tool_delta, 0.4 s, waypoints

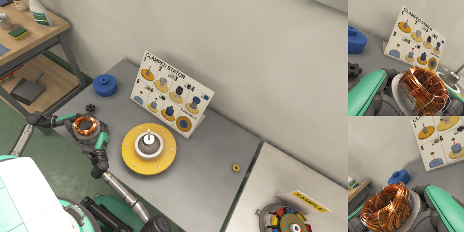R -324 858 409, -77 36 53, 56 -3 83, 96, tips 6 -13 121, 19 113 120, 3 111 124, -14 109 121, -28 101 104. L -348 859 422, 80 35 -49, -53 2 -85, 96, tips 4 11 122, 18 -114 119, 2 -112 123, -14 -109 120, -28 -102 103. Base. Camera 932, 8 85 52, 100 -10 0

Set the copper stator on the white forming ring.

R524496498502502499499t509549502i501471507m502482502r502492502l500502499 L520502504499500502499t511452501i502528507m502518503r502507502l500498500 B500500500
